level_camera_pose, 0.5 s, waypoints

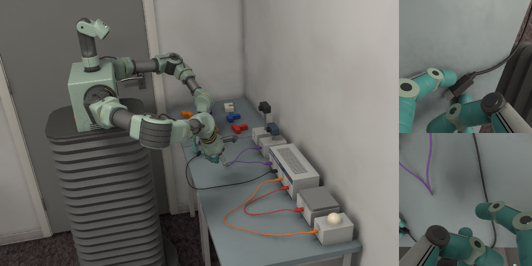R 25 895 1487, 28 88 38, -53 47 -70, 31, tips 0 28 103, 19 11 147, -18 10 147. L -77 1010 1771, -18 88 -43, -34 -47 -82, 31, tips 0 -28 102, 18 -10 146, -18 -10 147. Base. Camera 1033, -3 46 89, 100 7 0
R506724622528588538447547430031t500500500i500500500m500500500 L481753693482588457466453418031t500500500i500500500m500500500 B500500500

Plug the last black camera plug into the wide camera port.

L481753693482588457466453418021i492504500m508504500
